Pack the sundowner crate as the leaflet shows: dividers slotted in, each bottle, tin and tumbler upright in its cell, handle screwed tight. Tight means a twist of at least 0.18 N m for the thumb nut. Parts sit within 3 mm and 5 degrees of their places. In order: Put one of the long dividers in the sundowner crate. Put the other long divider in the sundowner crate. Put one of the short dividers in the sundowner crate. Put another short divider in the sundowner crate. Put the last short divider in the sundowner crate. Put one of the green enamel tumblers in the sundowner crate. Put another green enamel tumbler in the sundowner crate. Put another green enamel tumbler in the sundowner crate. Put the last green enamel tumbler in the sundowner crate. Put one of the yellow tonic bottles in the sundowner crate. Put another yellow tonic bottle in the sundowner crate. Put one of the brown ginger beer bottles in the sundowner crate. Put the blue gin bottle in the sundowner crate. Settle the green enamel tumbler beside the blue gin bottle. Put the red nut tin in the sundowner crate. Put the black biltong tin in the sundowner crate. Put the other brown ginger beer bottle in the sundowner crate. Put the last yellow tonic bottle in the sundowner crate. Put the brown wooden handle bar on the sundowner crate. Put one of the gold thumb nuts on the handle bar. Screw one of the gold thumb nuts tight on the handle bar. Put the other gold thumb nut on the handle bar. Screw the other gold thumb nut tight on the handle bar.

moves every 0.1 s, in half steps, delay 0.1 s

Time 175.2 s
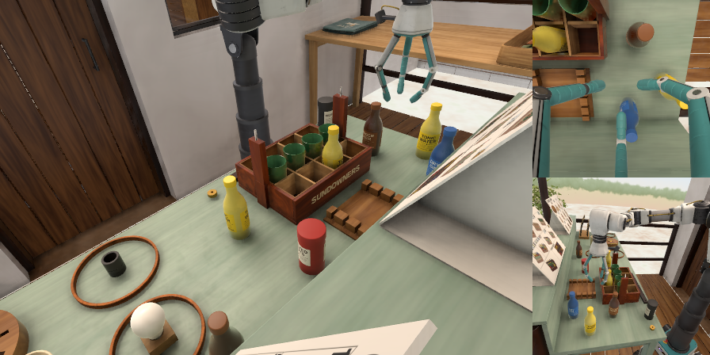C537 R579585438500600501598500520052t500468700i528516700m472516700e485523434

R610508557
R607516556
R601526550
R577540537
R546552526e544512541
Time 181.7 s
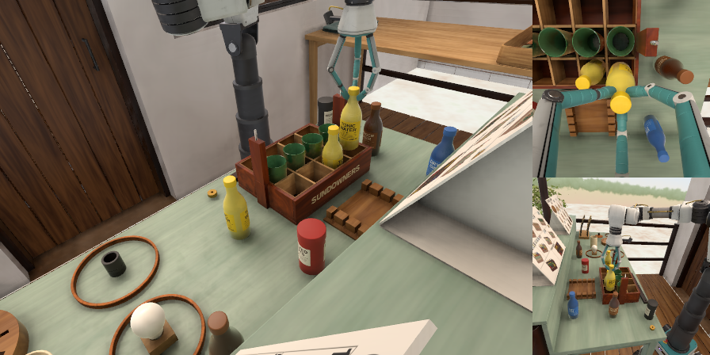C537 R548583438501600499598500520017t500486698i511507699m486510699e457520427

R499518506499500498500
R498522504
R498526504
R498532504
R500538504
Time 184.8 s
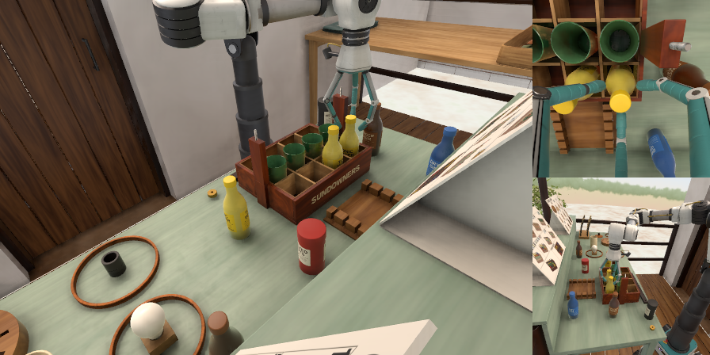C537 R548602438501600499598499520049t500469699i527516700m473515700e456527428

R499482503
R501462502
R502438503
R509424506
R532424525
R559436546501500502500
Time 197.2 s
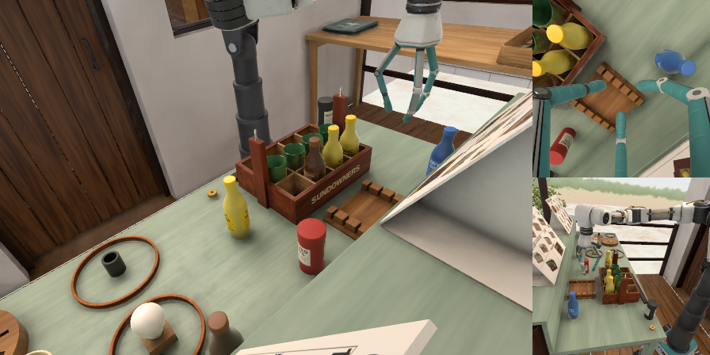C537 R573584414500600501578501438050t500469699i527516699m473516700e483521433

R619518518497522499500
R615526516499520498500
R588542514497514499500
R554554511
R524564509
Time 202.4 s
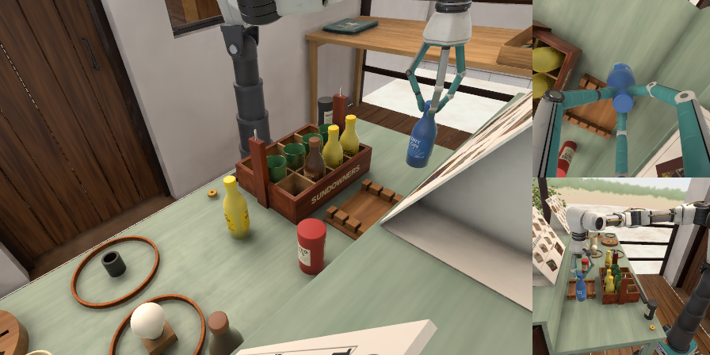C537 R583585416500600499566499425017t500487698i514508699m487509699e495521438

R407454482
R400464475
R395472466t500528488i460479478m539475477
R389480458
R389484453e400482479
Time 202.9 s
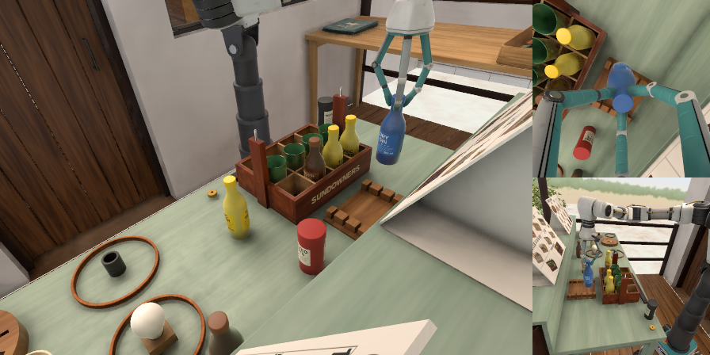C537 R562577410500600500566500425017t500487698i513508699m487509699e475519429

R391488452
R391490452
R391494452
R391492452
R391492464
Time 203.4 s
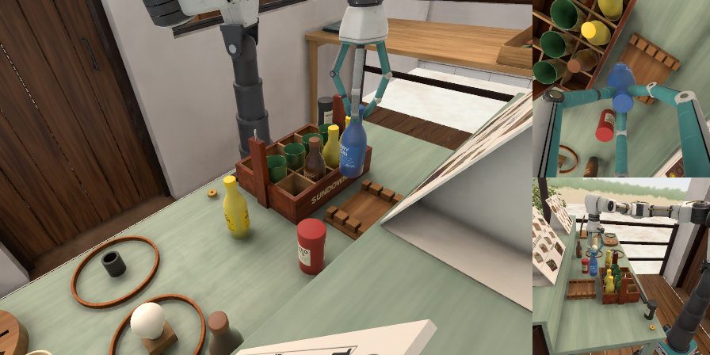C537 R538576398500600500566500425017t500487698i513508699m486508699e452516426

R388494478
R390500504
R400506524
R420514538
R442518543
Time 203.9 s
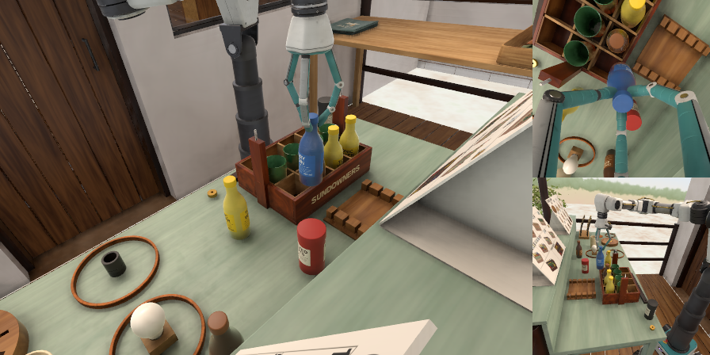C537 R514577396500600500566500425017t500487698i513508699m486508699e430510427

R462520537
R474516530
R484506519
Rm540477477
R497496507
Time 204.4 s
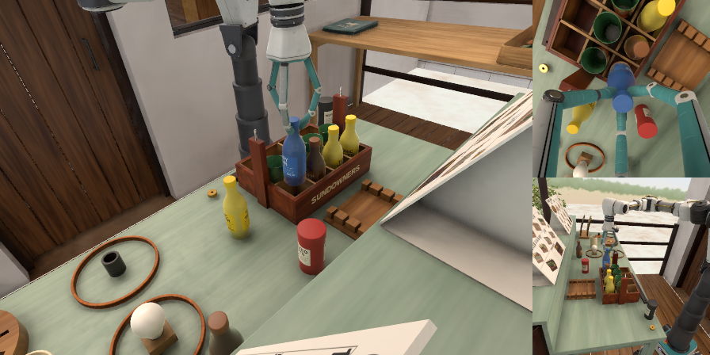C537 R507581402500600500566500425017t500487698i513508699m486508699e419507430

hold
hold
hold
hold
R501494502
hold
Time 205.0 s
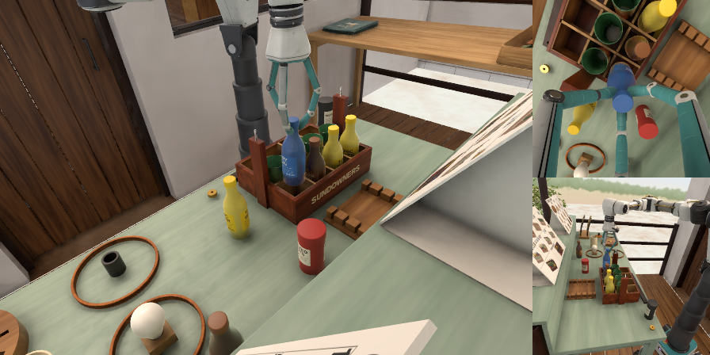C537 R507582402500600500566500425017t500487698i513508699m487509699e419507430

hold
hold
Rt500527489i460479478m540476477
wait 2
R498498504499500498500
R496500505497500499500
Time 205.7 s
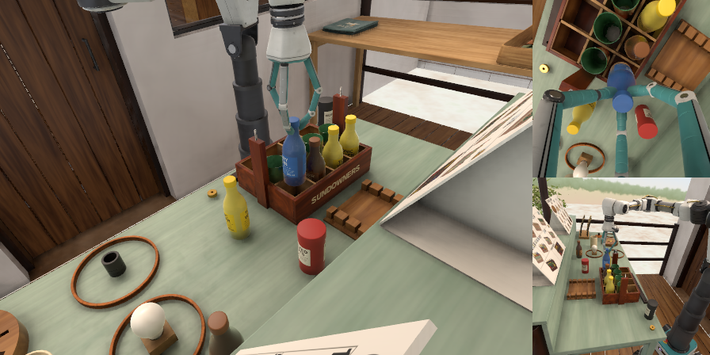C537 R507582402500600500566500425017t500487698i513508699m487509699e419507430

R495502503496500498500
R496502505494500499500
R495508503496500498500
R495514503
R495518503
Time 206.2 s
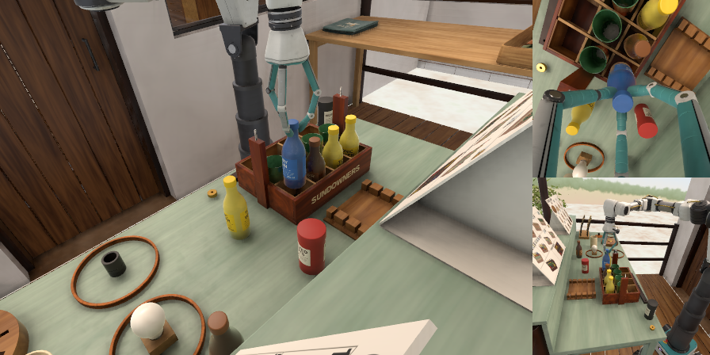C537 R507583402501600498566498425017t500487698i513508699m487509699e418506430

R498522504
R499526503
R501532502
R501538502
R498542504
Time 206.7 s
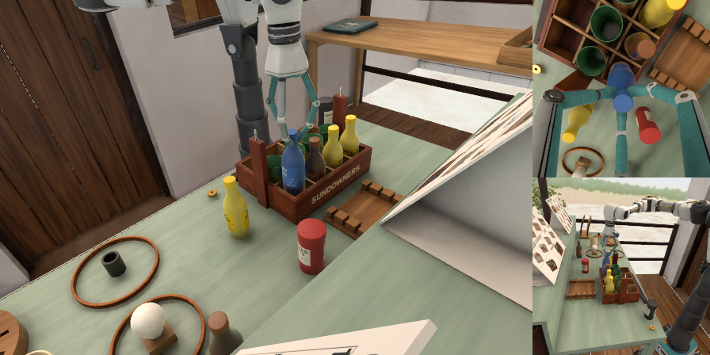C537 R506590402501600498566498425017t500487698i513508699m487509699e418507431

R499542506
R499540506i459480478m541477476
R500532507
R500524504
R500514504
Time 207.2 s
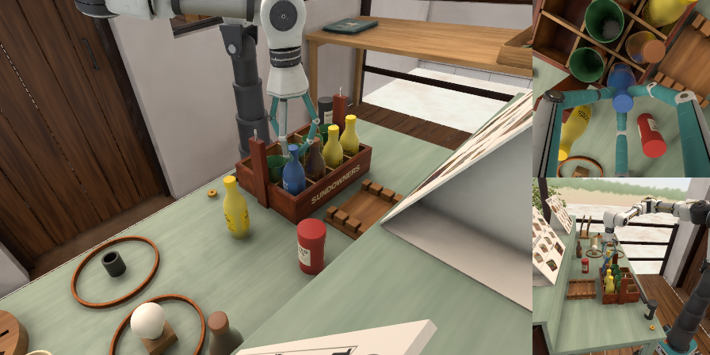C537 R506600402501600498566498425017t500487698i513509699m487509699e419509430

R499508506
hold
hold
hold
R499502503t500520493i468484485m532482484
Rt500507498i489494496m511493496
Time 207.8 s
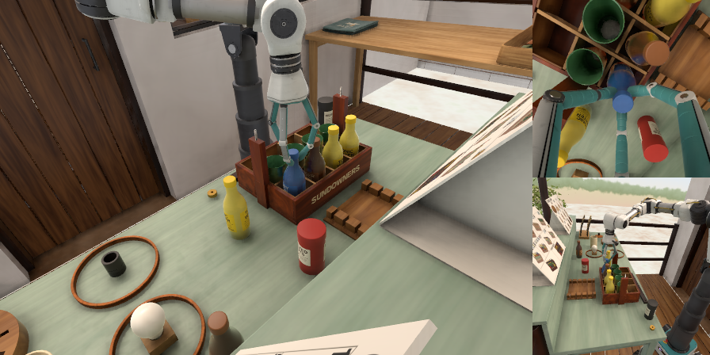C537 R506602402501600497566497425017t500487698i513509699m486509699e419510430

Rt500499500i501500500m499500500
Rt500499500i501501500m499501500
Rt500498500i501501500m499501500
R499500503t500498500i501501500m499501500
Rt500494500i505503500m496502500
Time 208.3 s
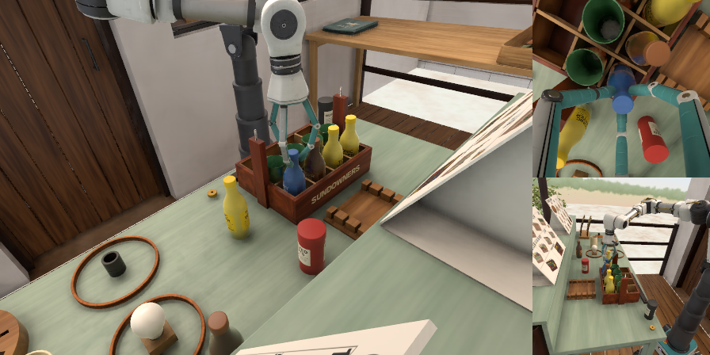C537 R506603402501600498566497425023t500484698i515510699m484511700e419510430

Rt500488501i510505500m491505500
Rt500487501i510505500m490505500
hold
Rt500496500m497501500
hold
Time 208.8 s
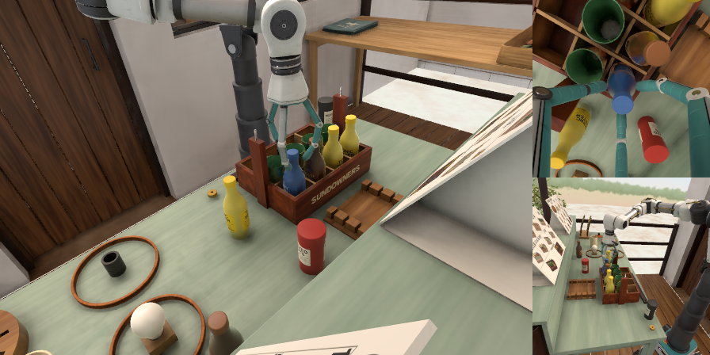C537 R506603402501600498566497425049t500470699i526516699m473516700e419510430

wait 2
R499482503
R499464503
R500440500
R501426497t500497500i503501500m497501500
R503420493500492500500t500496500i504502500m497502500
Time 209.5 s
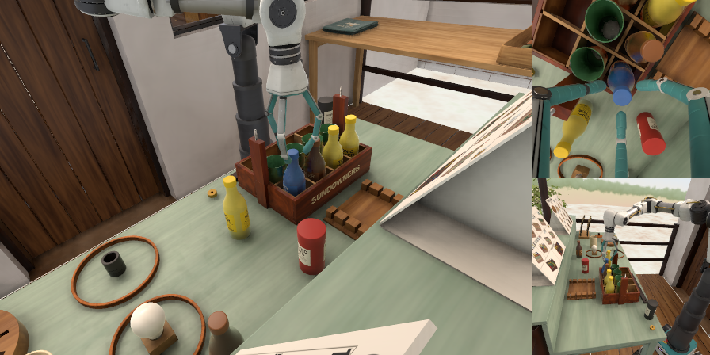C537 R506596402501600497566497425050t500469699i527516699m473516700e418509430

R505420490501482502500t500497500i503501500m498501500
R508426486502472503500t500493500i506503500m494503500
R511432484504466502500t500497500i503502500m497502500
R512444485504468502500t500493500i506504500m493504500e521496492
R508458490503474501500t500495500i505503500
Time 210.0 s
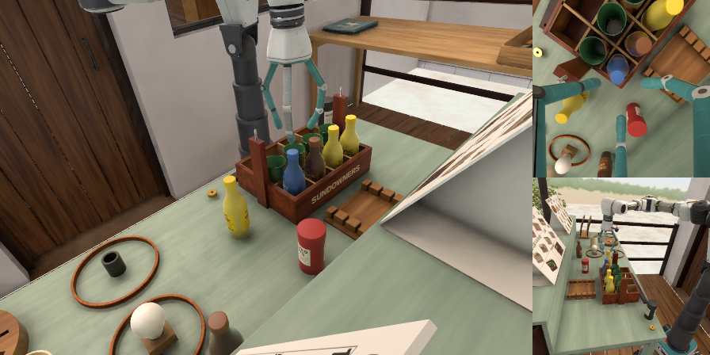C537 R508580399501600499578499438064t500462699i533519699m467519700e420507430

R505472497501486502500
hold
hold
hold
hold
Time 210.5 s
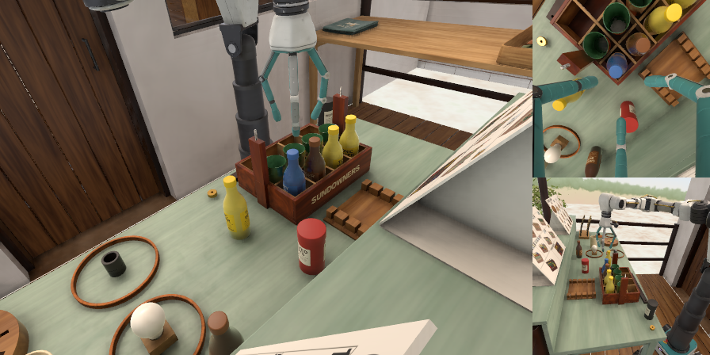C537 R509576397500600500583500444074t500457699i538522699m463521700e422507429

hold
R500498504 B500499500
R503498505 B499498500
R504498507 B499497500
R505498509 B499497500
R506498510 B499496500
R507498512 B498495500
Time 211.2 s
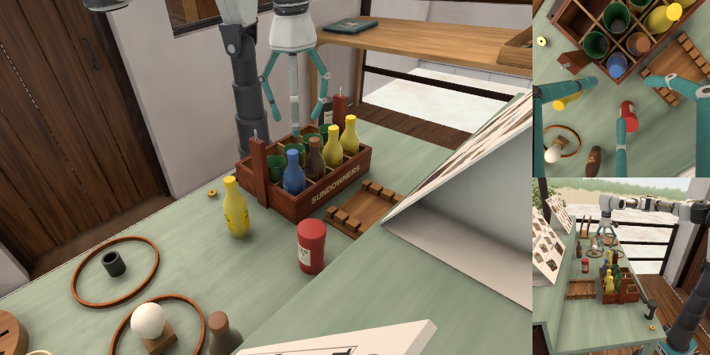C537 R509576397500600500583500444074t500457699i538522699m463521700e422507428

R507496512 B498494500
R508496514 B498494500
R511496514 B498493500
R515498517 B498492500
R514496519 B498492500
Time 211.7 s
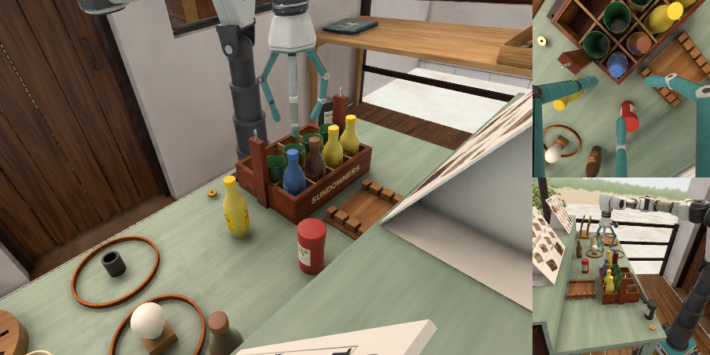C537 R509576397500600500583500444074t500457699i538522699m463521700e421507425

R514498519 B497491500
R518496522 B497490500
R518496522 B497490500
R520498521 B497489500
R519498523 B496489500
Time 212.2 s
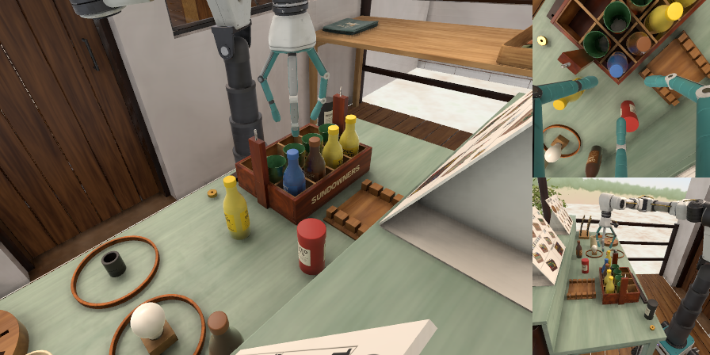C537 R509576397500600500583500444074t500457699i538522699m463521700e420509421

R520496525 B496488500
R520496525 B496488500
R523496526 B496487500
R524498528 B496486500
R525498529 B496486500
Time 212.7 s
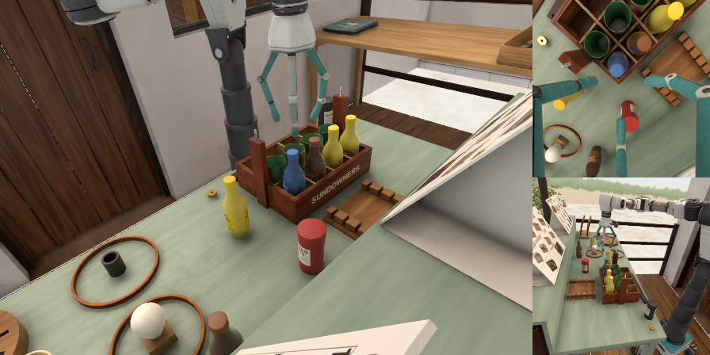C537 R508576397500600500583500444074t500457699i538522699m463521700e419510416

R524498528 B496486500
R527498528 B496485499
R528496530 B495485499
R528496530 B495485500
R526496531 B495484500
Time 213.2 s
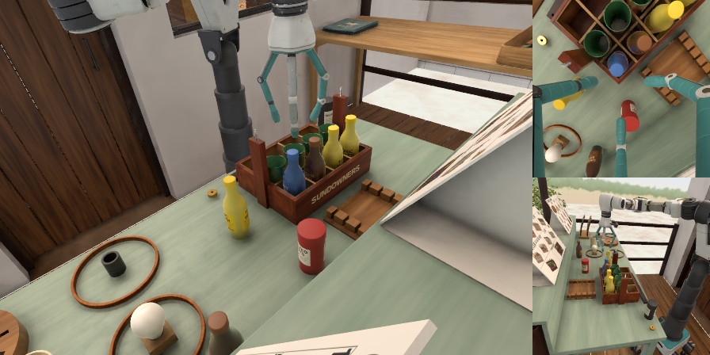C537 R508576397500600500583500444074t500457699i538522699m463521700e418512409

R527496533 B495484500
R529498532 B495484500
R530498533 B495484500
R530498533 B495483500
R527498533 B495483500
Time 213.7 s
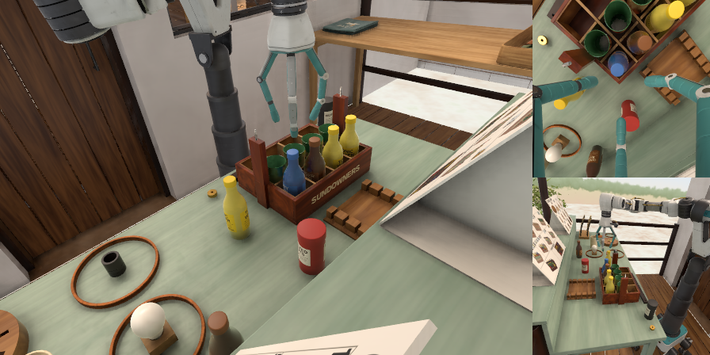C537 R508576397500600500583500444074t500457699i538522699m463521700e417515402

R527498533 B495483500
R529498532 B495484500
R530496533 B495484500
R531496535 B495483500
R531496535 B495483500
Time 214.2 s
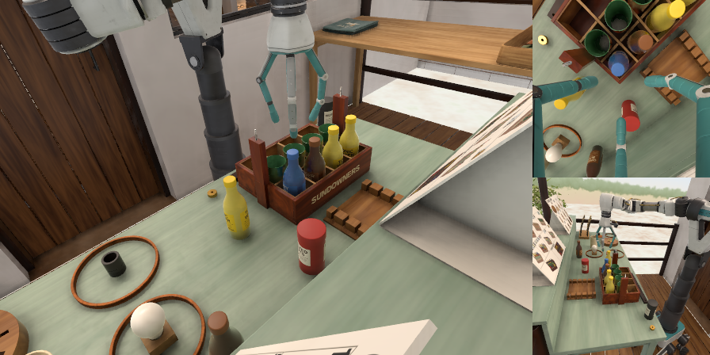C537 R508576396500600500583500444074t500457699i538522699m463521700e417517396

R529498532e529502501 B495483500
R529498532 B495483500
R530498533 B495484500
R529498532 B495484500
R529496532 B495484500
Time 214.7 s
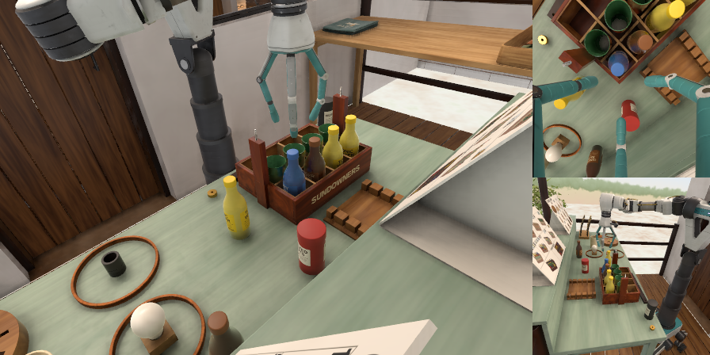C537 R508576396500600500583500444074t500457699i538522699m463521700e418518389

R529496532 B495484500
R526498531 B495485499
R526498531 B495485500
R526496531 B496485500
R527496528 B496485500
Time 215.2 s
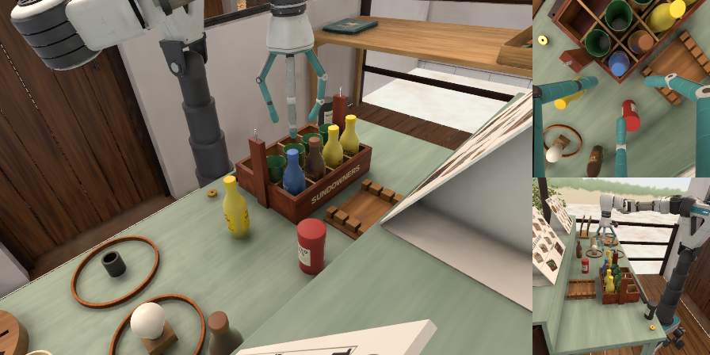C537 R508576396500600500583500444074t500457699i538522699m463521700e419520384

R526498526 B496486500
R524498528 B496487500
R522496529 B496487500
R522496529 B496487500
R520498525 B496488500
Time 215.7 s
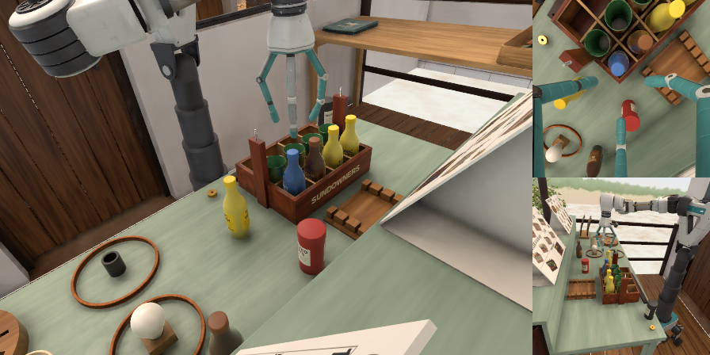C537 R508576396500600500583500444074t500457699i538522699m463521700e420521380

R519498523 B496489500
R521498522 B497489500
R519496523 B497489500
R517498520 B497490500
R514498519 B497491500
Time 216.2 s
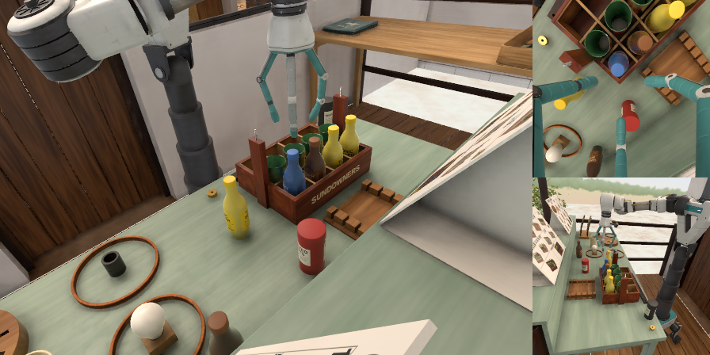C537 R508576397500600500583500444074t500457699i538522699m463521700e421522377

R514496519 B497492500
R516496518 B498492500
R514496515 B498493500
R511498514 B498494500
R508498514 B498494500
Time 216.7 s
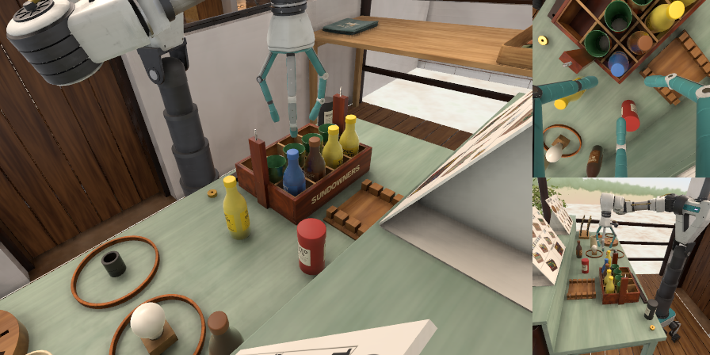C537 R508576397500600500583500444074t500457699i538522699m463521700e421523375

R508496514 B499495499
R506498510 B499496500
R505498509 B499496500
R506498510 B499497500
B499498500
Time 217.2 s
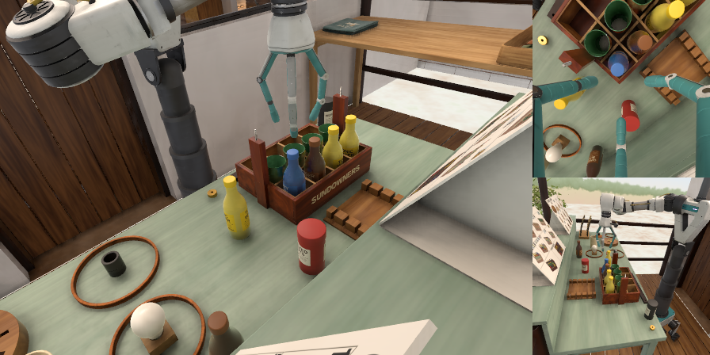C537 R508576396500600500583500444074t500457699i538522699m463521700e422523374

hold
R501498506
hold
hold
hold
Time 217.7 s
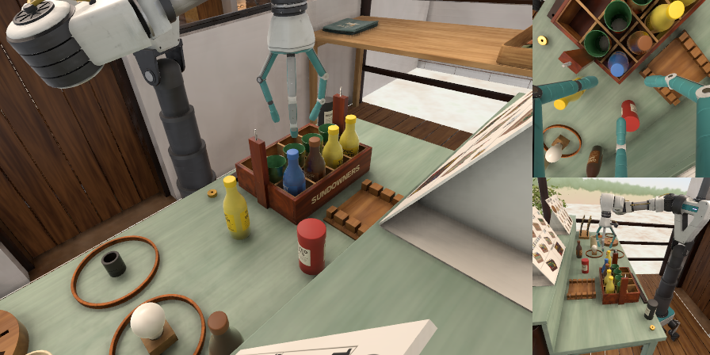C537 R508576397500600500583500444074t500457699i538522699m463521700e422523374

hold
R491500520500502500500t500502500i497499500m503498500e491490494
R481506538500506500500t500507499i491495499m509495498e488484491
R469512564500508500500t500501500i499500500m501499500
R460518581500510500500t500507499i492495499m508495499
R458534580500510500500t500500501i502501501m498501501
